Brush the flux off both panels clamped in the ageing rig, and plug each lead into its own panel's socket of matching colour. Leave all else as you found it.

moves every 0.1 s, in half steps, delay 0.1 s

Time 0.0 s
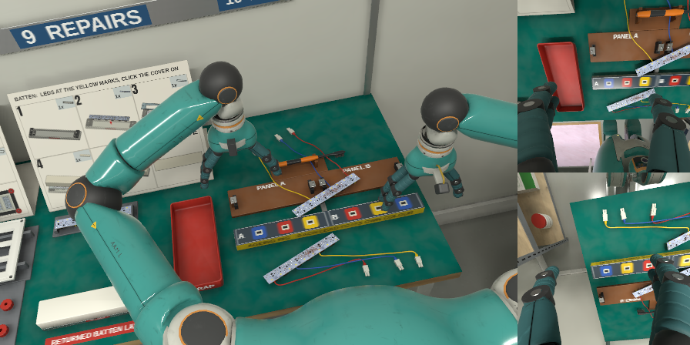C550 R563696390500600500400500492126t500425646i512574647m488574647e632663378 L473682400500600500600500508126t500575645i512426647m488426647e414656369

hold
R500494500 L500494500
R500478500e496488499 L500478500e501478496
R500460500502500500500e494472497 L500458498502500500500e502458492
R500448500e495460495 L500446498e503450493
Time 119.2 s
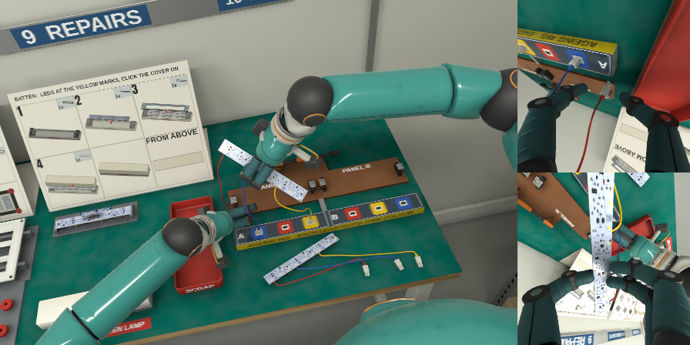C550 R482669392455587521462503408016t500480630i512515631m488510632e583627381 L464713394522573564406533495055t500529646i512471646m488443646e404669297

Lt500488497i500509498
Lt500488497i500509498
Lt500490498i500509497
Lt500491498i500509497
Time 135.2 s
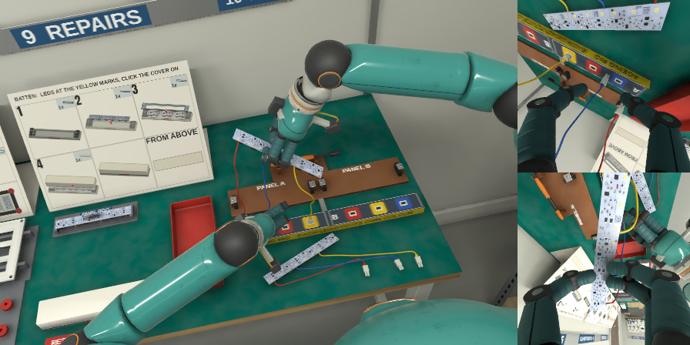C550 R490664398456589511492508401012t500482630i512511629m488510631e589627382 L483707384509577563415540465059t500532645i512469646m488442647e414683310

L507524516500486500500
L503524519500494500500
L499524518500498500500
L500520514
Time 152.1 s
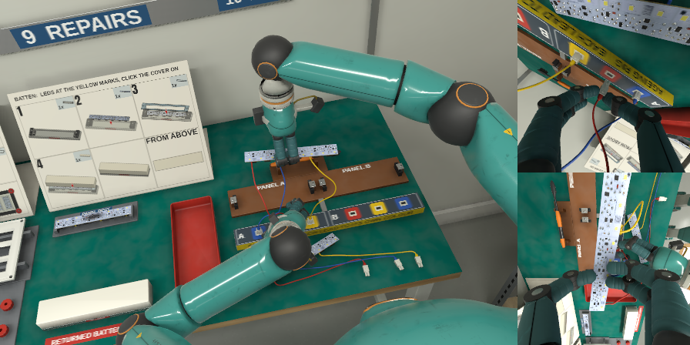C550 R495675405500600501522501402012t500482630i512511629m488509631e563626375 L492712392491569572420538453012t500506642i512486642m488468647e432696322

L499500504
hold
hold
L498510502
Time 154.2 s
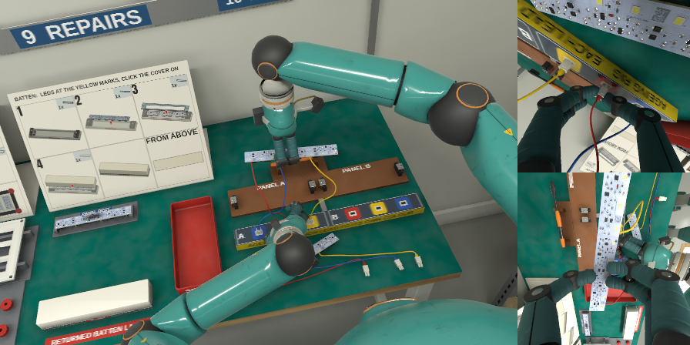C550 R495675405500600501522501402012t500482630i512511629m488509631e563626375 L492719394489567573421539452012t500506642i512486642m488468647e433699319

hold
L500506500
hold
Lt500495498i500507498m500506500
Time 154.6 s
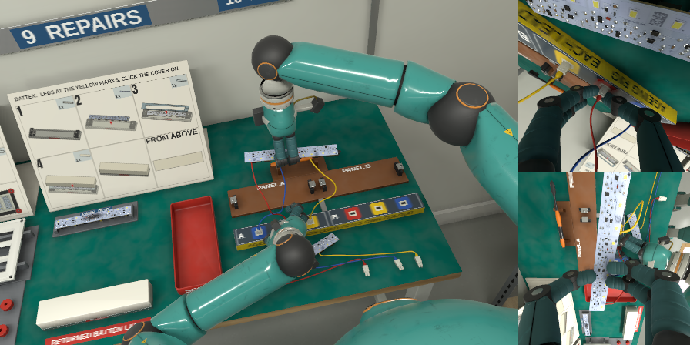C550 R495675405500600501522501402012t500482630i512511629m488509631e563626375 L492719393489567573421539452012t500506642i512486642m488468647e433699319

L500504500t500498499i500503499m500502500
L500502500t500501500i500499500m500498500
L500498498t500502500i500498500m500494500
L501492494t500504500i500497500m500493500
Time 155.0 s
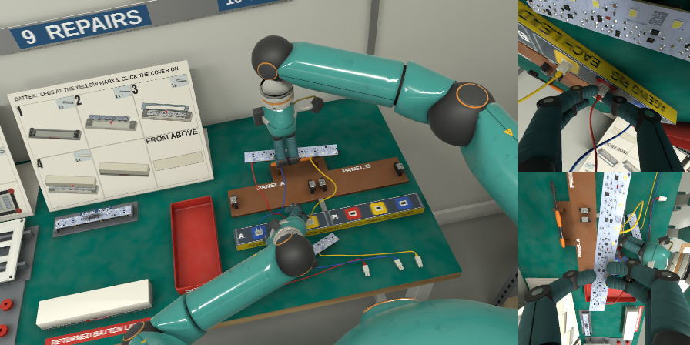C550 R495675405500600501522501402012t500482630i512511629m488509631e563626375 L492719393489567573421539452011t500506642i512485642m488470647e433699319

L506488491t500504500i500497500m500494500
L509488485t500519502i500489503m500494500
L511492472t500519503m500498500
L512492457498500502500i500492503m500502499
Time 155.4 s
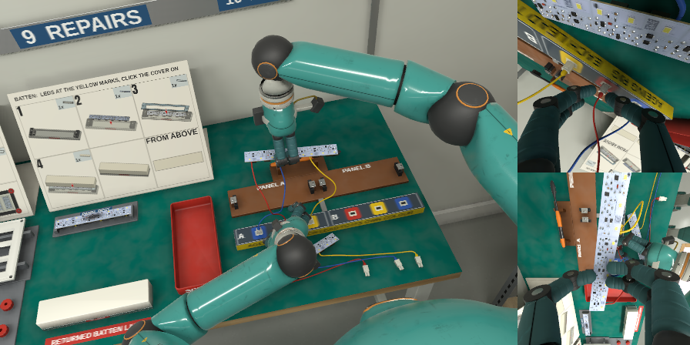C550 R495675405500600501522501402012t500482630i512511629m488509631e563626375 L493717391489567573421539452024t500513643i512480643m488463647e434699320

L508490455492508501500t500508501i500496502m500505499
L505488458484518499500m500507499
L501486462476522498500m500507500
R500504502 L494484466476524498500e467468502
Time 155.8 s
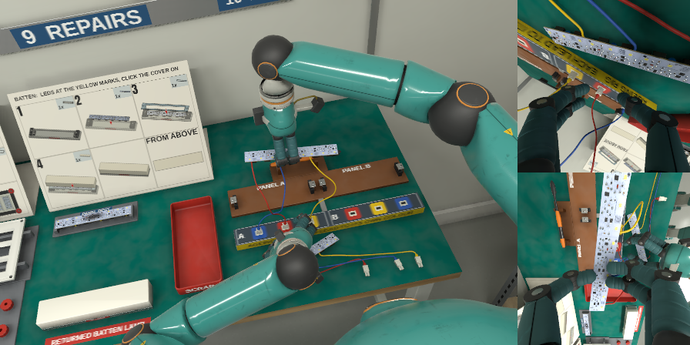C550 R495675405500600501522501402012t500482630i512511629m488509631e563626375 L495715382493572569418535455043t500529645i512472646m488466646e432699318

R497518508502504500500 L483482473482528501500
R494534513504508501500 L472482477488532500500
R491552519508512501500e496520501 L461482481492534501500
R488566524510516502500e494526499 L454480486496536501500
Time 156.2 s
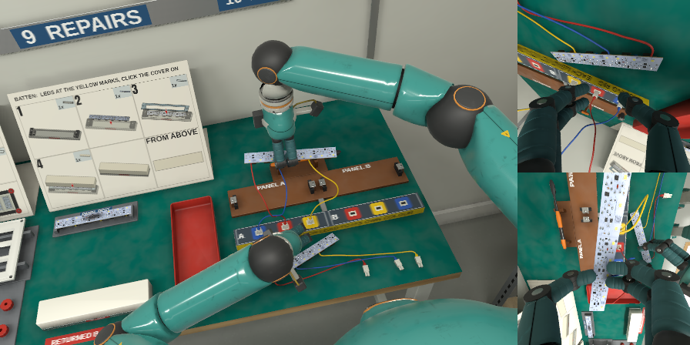C550 R495679406500600502519502402012t500482630i512511629m488509631e563628375 L491711375507581558410530469041t500529645i512472646m488471647e422691315

R487572526512518502500e488534500 L451480489498536500500
R487574528512518502500e486538498 L451480491498536500500
R490574525510514502500e487538496 L448478495500536500500
R493574519508510501500 L443476500500536498500
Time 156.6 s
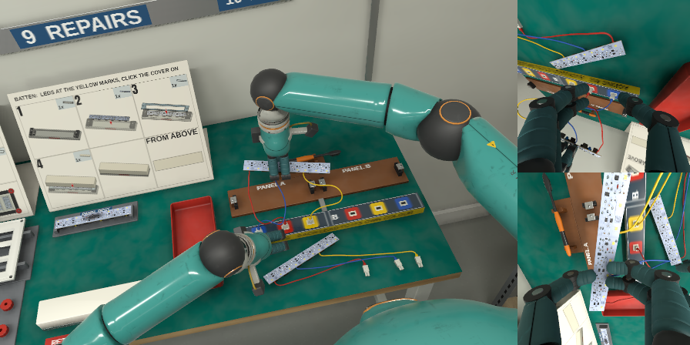C550 R492694412499599510506510401012t500482630i512511629m488509631e560635375 L481707372522582552404529494041t500529645i512472646m488471647e408676301

R494574511504506501500 L434470506499536496500
R497574508 L423464513499536494500e477428445
R497568504 L418460518499536492500e489452461
R500560502 L421458520499536492500e495476483
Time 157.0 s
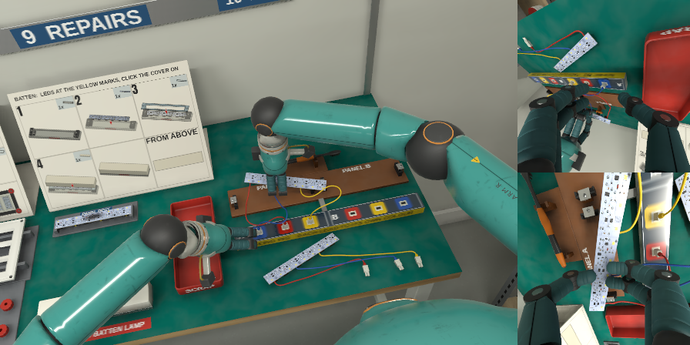C550 R491711415499599514501514401012t500482630i512511629m488509631e557645373 L467700373537582544407532520041t500529645i512472646m488471647e400658288

R500542502 L423458521499536494500e499496504
R500526502 L425462519499536494500
R500514500 L443468514501530494500
R500510500 L462480509501520496500
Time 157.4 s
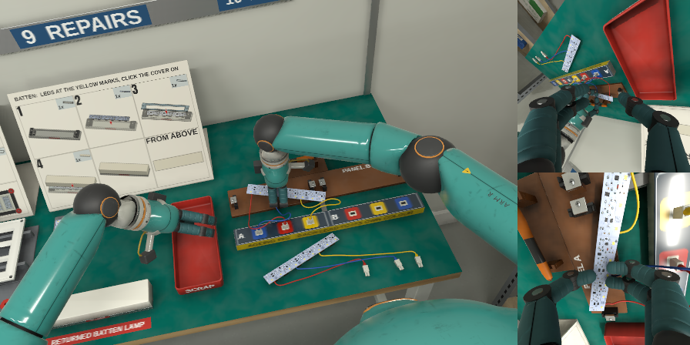C550 R490721416499599514501514401012t500482630i512511629m488509631e555650372 L449691377552579532418537543041t500529645i512472646m488471647e400656288

R500504500 L483490505
L496498501
hold
R500500500
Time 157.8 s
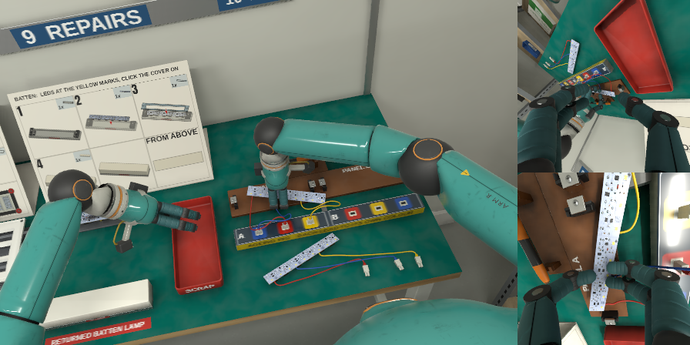C550 R491722416499599514501514401012t500482630i512511629m488509631e555651371 L444688379556578527423538551041t500529645i512472646m488471647e400657290

Rt500504498i500499500m500495498
R500502500t500502499i500502501m500499499
R500504500t500499499i500507501m500507499 L500500500500502500500
Rt500496500i500510502m500511500
Rt500495500i500509501m500512500 L500500500500500500500
Ri500507501m500511500
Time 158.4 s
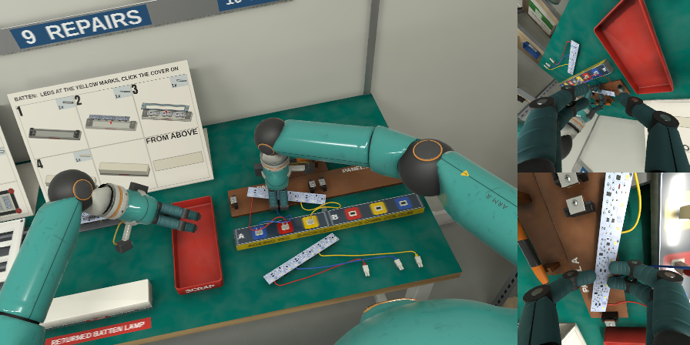C550 R491722416499599514501514401017t500481629i512516630m488514630e555652371 L444688379556578527423538551041t500529645i512472646m488471647e400657291

Ri500505500m500507499
Rm500505499
hold
Rm500501499
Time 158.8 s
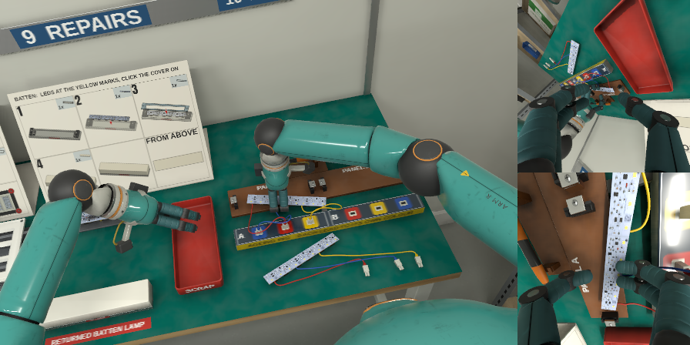C550 R491722416499599514501514401030t500477629i512523630m488524631e555652371 L444688379556578527423538551041t500529645i512472646m488471647e400657290

Rt500501500i500500501m500499500
Ri500499501m500498500 L502500502t500497500i500503500m500503500
Rm500497500 L511506516502504502500t500496500i500504500m500505500
Ri500498501m500497499 L524514535503510505500t500496500i500504500
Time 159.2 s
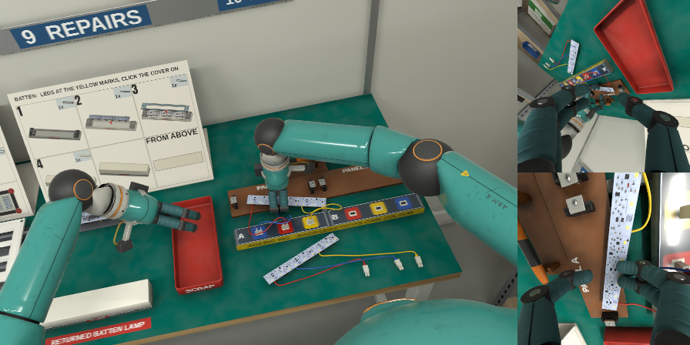C550 R490722416499599514501514401029t500478629i512523631m488525631e555652371 L445688379556578527423538551039t500528645i512473646m488472647e400657291

R500502500m500497499 L539522554505514507500t500496500i500504500m500505500
Rm500497499 L551530566505518509500t500496500i500504500m500505500
Rm500497499 L556530573506520509500t500496500i500504500m500505500
L556528573506520511500t500496500i500504500m500505500
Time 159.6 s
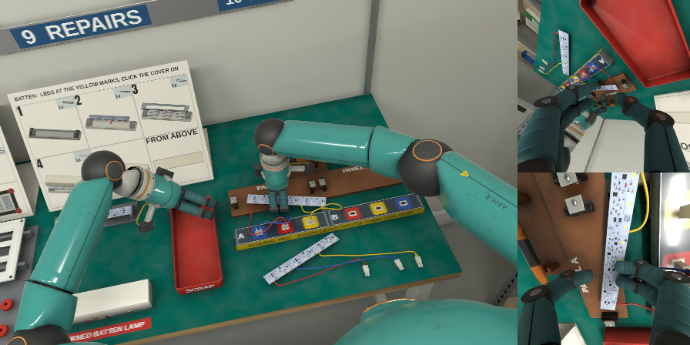C550 R490723416500599514501514401027t500478629i512521630m488523631e555652371 L454694391555580522428532562028t500523645i512477646m488478647e405664305

L556528573506520511500t500496500i500504500m500505500
Rm500498499 L554528573506520509500t500496500i500504500m500505500
L552534570506520509500t500496500i500504500m500505500
L550538564506520509500t500496500i500504500m500505500
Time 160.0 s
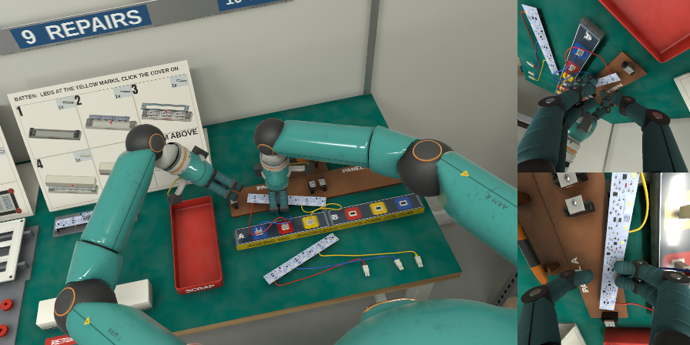C550 R491723416500599514501514401026t500478629i512521630m488522631e555652371 L466700408552583517437524574019t500518645i512482646m488484647e416668325

L537540545505512507500t500496500i500504500m500505500
Ri500502501 L522540524t500496500i500504500m500505500
L512542510t500496500i500504500m500505500
L509544506t500496500i500504500m500505500
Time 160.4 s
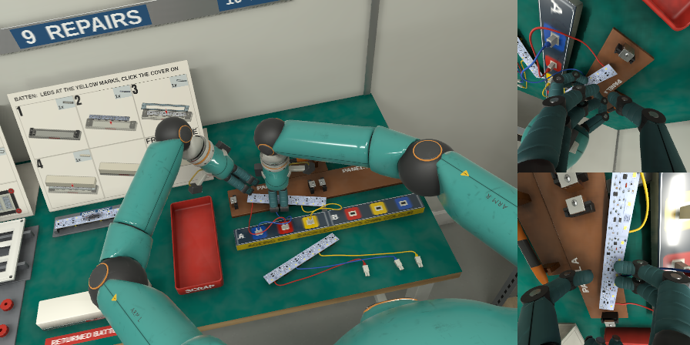C550 R491723416500599514501514401026t500478629i512520630m488522631e555652371 L474709416550585515442520579009t500514645i512486646m488489647e426671335

L507540505t500496500i500504500m500505500
Ri500503501m500498498 L508534503t500496500i500504500m500505500
L504524501t500496500i500504500
L500516500t500496500i500504500
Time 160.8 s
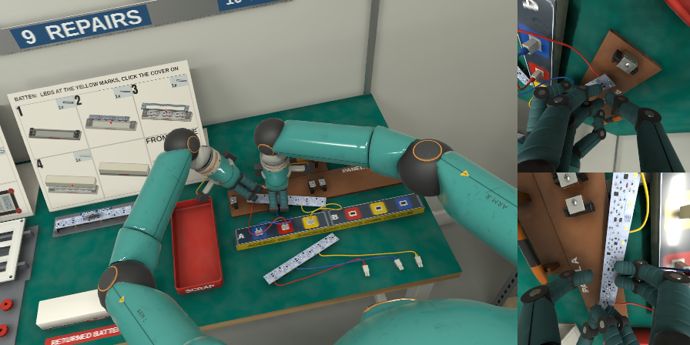C550 R491723416499599514501514401026t500478629i512521630m488522631e555652371 L475717417550585515442520579000t500509645i512491646m488495647e429675336

L498510500t500497500i500505500
Ri500502502 L500508500t500499499i500502499m500502499
Lt500495498i500505498m500505498
Lt500491495i500508496m500509496
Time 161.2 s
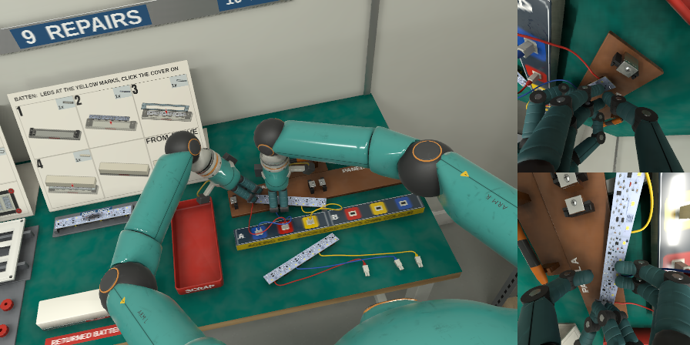C550 R491723416500599514501514401027t500478629i512522630m488522631e555652371 L475719417550585516442520579000t500506645i512493646m488496647e429676335

Rm500497497 Lt500489494i500510496m500510495
L498506500t500490495
Lt500495498i500505498m500507497
L498508502t500499500i500502500m500504499
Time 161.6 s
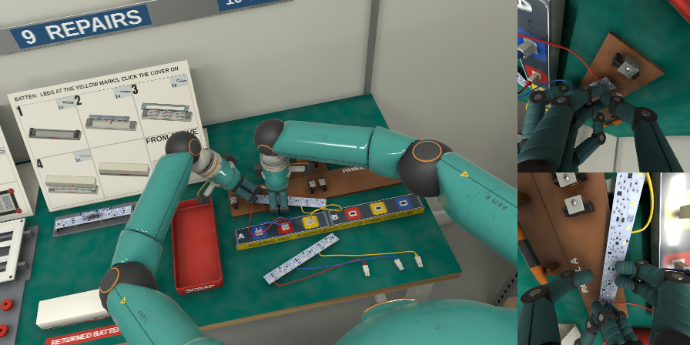C550 R491723416500599514501514401027t500478629i512522630m488522631e555652371 L475719417550585516442520579000t500503643i512495645m488498646e429676335

L498510500t500498500m500503499
Ri500502502m500496497 L498510500t500497499i500503500m500504498
L498512500t500495498
R504498501m500496496 Li500504499m500505497
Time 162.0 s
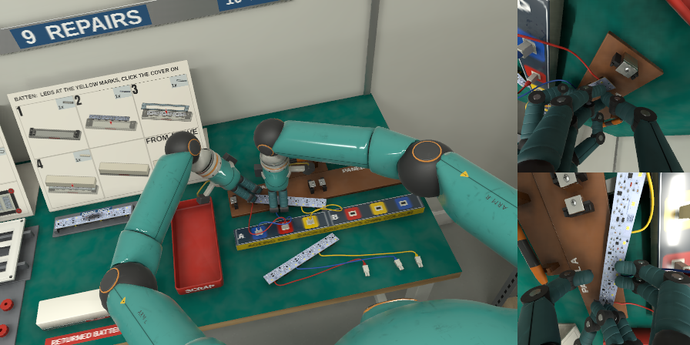C550 R491723416500599514501514401027t500478629i512522630m488522631e555652371 L475719417550585516442520579000t500504644i512495645m488497646e429676335

R506498501 Lt500494497i500505499m500506497
R509498504 Lt500493497i500505498m500507497
R511496504 Lt500493496i500506498m500507497
R511496504 Lt500492496m500508497
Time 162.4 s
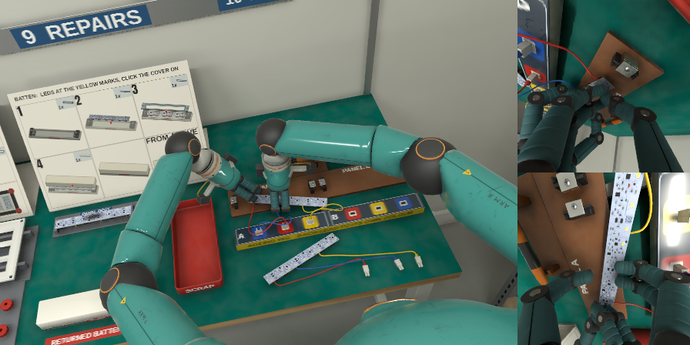C550 R492723416500599514501514401026t500478629i512521630m488522631e556652372 L475719417551585516442520579000t500503644i512495645m488497646e429676336

R510498502m500497497 Li500507498m500509496
Ri500499499m500502501 Lt500492496
Rm500503503 Li500506498
Lm500508496
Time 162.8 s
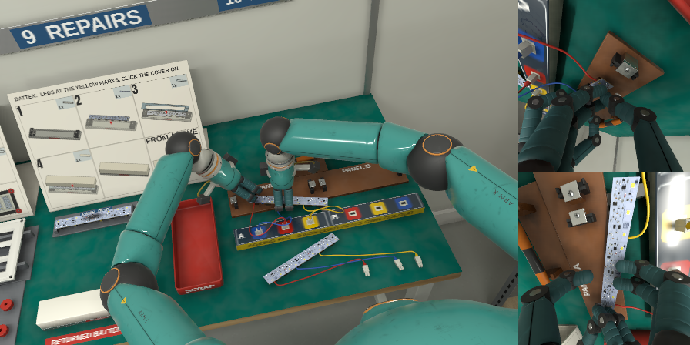C550 R493722416499599514501514401026t500478629i512523632m488519628e559651374 L475719417550585516442520579000t500503644i512496645m488498646e429676336

hold
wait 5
R499494504t500495500i500504500m500505500
R499484504 L498510500
R500464502500494500500 L498502500
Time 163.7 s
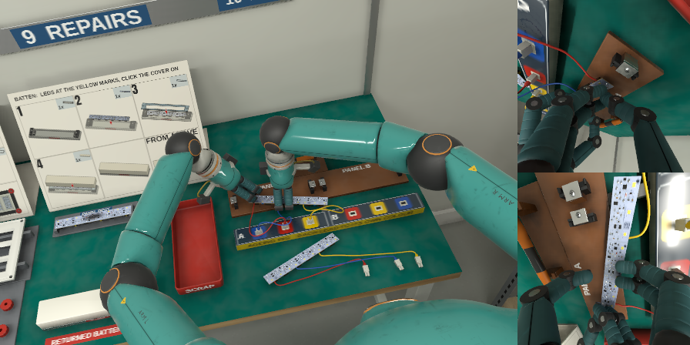C550 R493721416499599514501514401030t500476629i512523631m488523631e559651374 L475719417550585516442520579000t500503644i512497644m488498646e429676335

R500446498498488500500 L496492499
R502432488494482499500t500499500 L492470497500498498500e487482496
R505432472492476497500 L489446494500494498500
R508450446494472497500e532462514 L481430491497490495500
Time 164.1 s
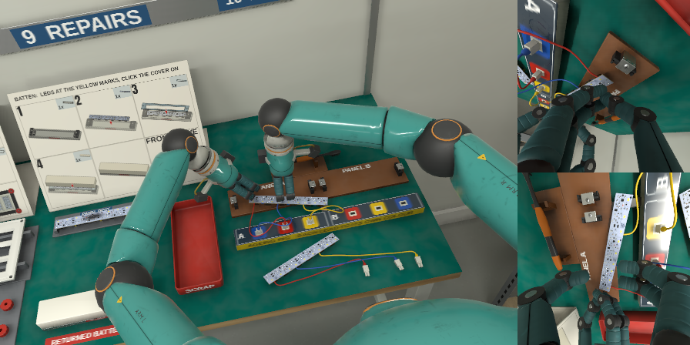C550 R493708414498599511512511401036t500473629i512526631m488526631e561645375 L474715417550585516441520578000t500503644i512496645m488498646e428674335

R510474419492470497500e542472518 L474426485495486493500
R513490407492472497500e538484515 L463432467495484493500
R511498404492474499500e530494512 L455448445495484491500
R509498402492474499500e519496507 L449460432495484491500
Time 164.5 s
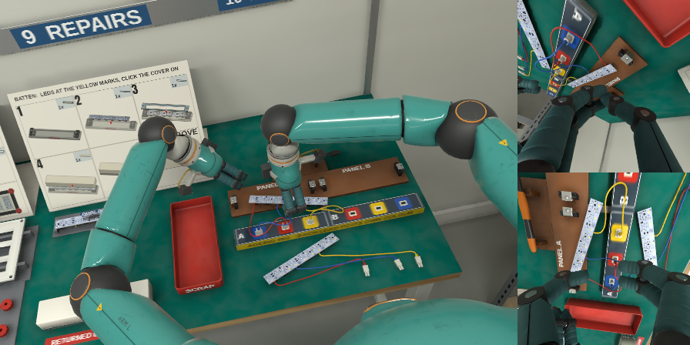C550 R496703396499600507534507406036t500473629i512526631m488526631e569638379 L467699411552583520434525570000t500503644i512496645m488498646e421669331

R509504402492472497500e511500504 L447472423493484493500
R509518414492474497500e506508501 L447476423495484493500
R509536428492480497500 L447478423495486491500
R505556448 L447478423494486491500
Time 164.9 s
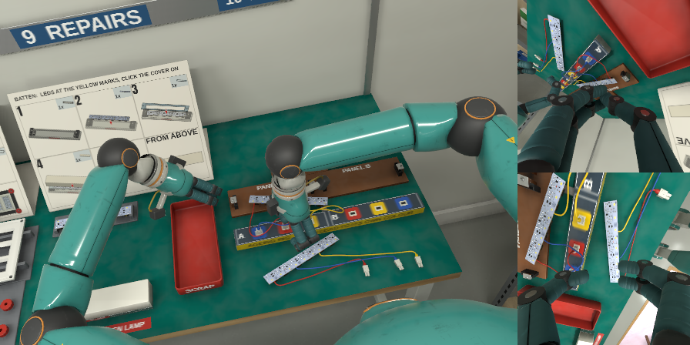C550 R498705377500600502551502414036t500473629i512526631m488526631e572638380 L456692394554581524427531560000t500503644i512496645m488498646e408665313

R503564470498496500500 L448480426493486493500
R502554486 L460482442497488495500
R501536494 L474488461497492495500
R500520498 L487494479
